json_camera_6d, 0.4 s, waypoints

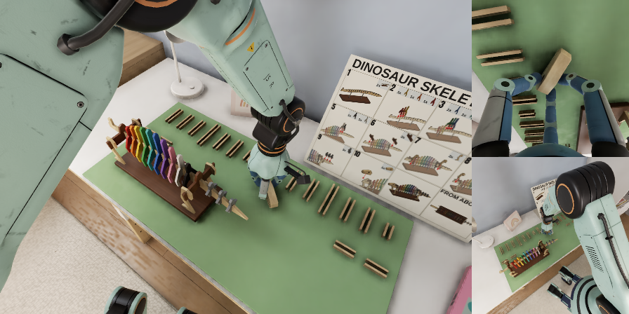R 74 72 667, -1 63 78, -96 23 -19, 25, tips 0 -25 147, 18 11 147, -13 9 147. Base. Camera 600, 0 -63 -78
{"arm": {"position": [0.074, 0.072, 0.667], "rotation": [0.296, 0.743, -0.600, -0.955, 0.226, -0.191], "gripper": 0.025, "thumb": [0.000, -0.025, 0.147], "index": [0.018, 0.011, 0.147], "middle": [-0.013, 0.009, 0.147]}, "base": [0.000, 0.000, 0.000]}

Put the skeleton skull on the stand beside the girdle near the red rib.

{"arm": {"position": [0.074, 0.066, 0.659], "rotation": [0.296, 0.743, -0.600, -0.955, 0.226, -0.191], "gripper": 0.000, "thumb": [0.000, -0.005, 0.138], "index": [0.000, -0.002, 0.138], "middle": [0.002, -0.003, 0.137]}, "base": [0.000, 0.000, 0.000]}
